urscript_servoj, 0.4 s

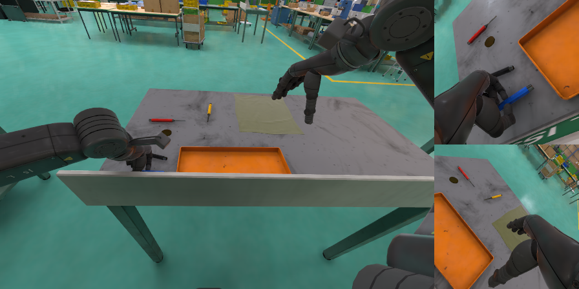R joints 125 80 -75 118 -90 95 -142, 411 -362 223, 0 0 -100, 100 0 0, 96, tips 15 -12 123, 21 106 124, 4 106 125, -13 107 122, -28 104 102. L joints 102 26 -92 104 -110 76 -119, 497 18 11, -18 7 -98, -92 33 20, 2, tips 18 -34 106, 19 -57 107, 6 -43 70, -10 -40 62, -21 -40 56. Torso joints 190. Base. Camera 151 -37 427, 65 -32 -69, -39 -92 6
servoj([2.1763, 1.4003, -1.3057, 2.0594, -1.5651, 1.6522, -2.4864]) # right
rq_move(0) # right
set_thumb([0.015, -0.012, 0.123]) # right
set_index([0.021, 0.106, 0.124]) # right
set_middle([0.004, 0.106, 0.125]) # right
set_ring([-0.013, 0.107, 0.122]) # right
set_little([-0.028, 0.104, 0.102]) # right
servoj([1.7844, 0.4479, -1.6060, 1.8114, -1.9117, 1.3189, -2.0703]) # left
rq_move(251) # left
set_thumb([0.018, -0.034, 0.106]) # left
set_index([0.019, -0.057, 0.107]) # left
set_middle([0.006, -0.043, 0.070]) # left
set_ring([-0.010, -0.040, 0.062]) # left
set_little([-0.021, -0.040, 0.056]) # left
set_torso([0.190])
set_base([0.000, 0.000, 0.0000])

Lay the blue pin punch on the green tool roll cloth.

servoj([1.8442, 0.4418, -1.5641, 1.7986, -1.9551, 1.3199, -2.0357]) # left
rq_move(254) # left
set_thumb([0.019, -0.047, 0.099]) # left
set_index([0.022, -0.044, 0.100]) # left
set_middle([0.006, -0.043, 0.066]) # left
set_ring([-0.010, -0.040, 0.058]) # left
set_little([-0.021, -0.040, 0.054]) # left
